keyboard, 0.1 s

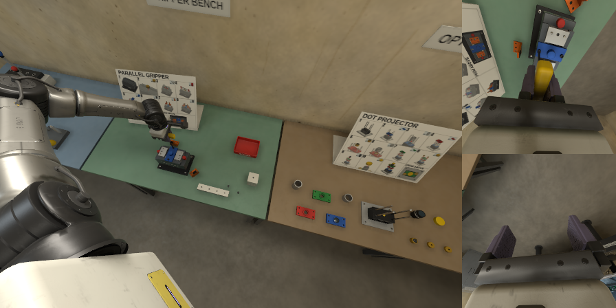R 469 532 -236, 0 100 0, 71 0 -71, 94. L -287 726 438, 0 100 0, -20 0 -98, 17. Base. Head 45 64. Camera 941, 0 90 44, 100 0 0

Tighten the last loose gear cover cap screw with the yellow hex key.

L> f3 q3 x9
